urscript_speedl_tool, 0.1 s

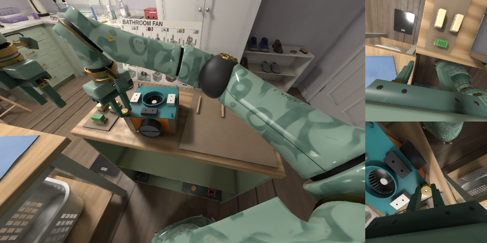R -196 288 289, 1 100 0, -47 0 -88, 25. L -405 247 286, 0 100 0, 98 0 -19, 60. Base. Head -17 50. Camera 1262, 0 77 64, 100 0 0

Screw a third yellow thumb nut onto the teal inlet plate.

speedl(in_tool([-0.001, 0.000, 0.000, 0.02, 0.06, 0.00]), a=5) # right
rq_move(162) # right
speedl(in_tool([0.000, 0.000, 0.000, 0.00, 0.00, 0.00]), a=5) # left
rq_move(115) # left
set_base([0.000, 0.000, 0.00])
set_head([0.00, 0.00])
